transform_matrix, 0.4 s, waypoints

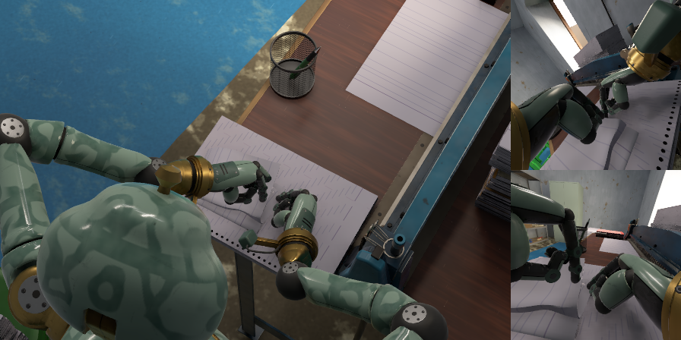R 437 58 33, 24 64 -73, 97 -17 17, 0, tips 18 37 67, 15 40 104, 5 36 62. L 410 81 70, 15 -39 -91, -83 45 -33, 0, tips 18 -37 68, 15 -40 104, 5 -37 63. Camera -34 -206 1309, 35 23 -91, 54 -84 -1
right matrix: 0.013 0.971 0.240 0.437 0.751 -0.169 0.639 0.058 0.660 0.172 -0.731 0.033; gripper: 0.000; thumb: 0.018 0.037 0.067; index: 0.015 0.040 0.104; middle: 0.005 0.036 0.062
left matrix: -0.536 -0.831 0.148 0.410 -0.803 0.449 -0.392 0.081 0.260 -0.329 -0.908 0.070; gripper: 0.000; thumb: 0.018 -0.037 0.068; index: 0.015 -0.040 0.104; middle: 0.005 -0.037 0.063

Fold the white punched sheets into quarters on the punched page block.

right matrix: 0.014 0.971 0.238 0.437 0.757 -0.166 0.633 0.058 0.654 0.172 -0.737 0.027; index: 0.014 0.040 0.104
left matrix: -0.534 -0.833 0.146 0.408 -0.805 0.448 -0.388 0.080 0.258 -0.324 -0.910 0.064; thumb: 0.018 -0.037 0.067; index: 0.014 -0.040 0.105
